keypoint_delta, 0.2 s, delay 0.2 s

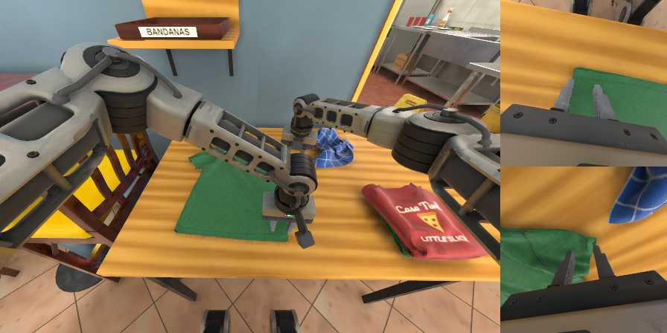R 165 428 469, 0 100 0, 95 0 -31, 34. L 83 429 201, -1 100 1, -100 -1 9, 34. Base. Head 0 45. Camera 470, 0 71 71, 100 0 0

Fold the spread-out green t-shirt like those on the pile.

R501527500499501500500501500 L500528501501500499501499499 B500500500
